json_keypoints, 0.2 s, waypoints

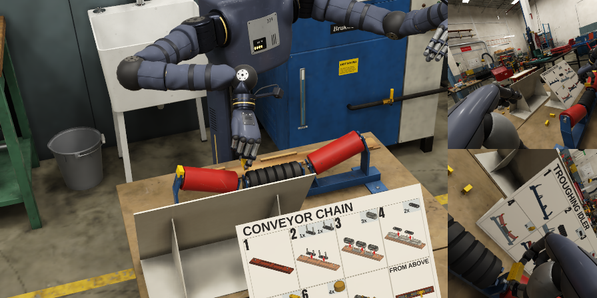R 514 -394 161, -10 -26 -96, 93 -36 0, 15, tips 15 26 124, 15 68 125, 7 45 63, -10 42 56, -22 42 50. L 655 160 336, -9 -62 -78, -50 71 -50, 96, tips 15 12 123, 21 -106 124, 4 -106 125, -13 -107 122, -28 -104 102. Camera 1650 -1204 1079, -71 47 -53, 58 81 -7
{"right": {"points": [525.8, -362.3, 276.1, 497.8, -387.7, 160.8, 530.6, -400.2, 160.9], "thumb": [15.1, 26.2, 124.0], "index": [15.3, 67.6, 125.0], "middle": [6.5, 45.0, 62.6], "ring": [-10.3, 42.4, 55.9], "little": [-21.9, 42.0, 50.5]}, "left": {"points": [666.0, 234.6, 429.8, 626.0, 201.4, 307.1, 683.7, 119.4, 365.3], "thumb": [15.0, 12.0, 123.1], "index": [21.1, -105.7, 124.2], "middle": [4.0, -106.2, 125.3], "ring": [-12.5, -106.9, 121.5], "little": [-28.1, -104.4, 102.2]}}

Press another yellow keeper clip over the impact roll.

{"right": {"points": [523.4, -363.9, 261.0, 501.9, -392.0, 145.9, 520.6, -399.1, 145.9], "thumb": [16.2, 41.5, 119.5], "index": [17.4, 51.9, 120.8], "middle": [6.6, 45.1, 62.5], "ring": [-10.1, 42.2, 56.2], "little": [-21.3, 41.6, 50.7]}, "left": {"points": [666.4, 235.0, 429.5, 626.4, 201.7, 306.8, 684.2, 119.7, 365.0]}}
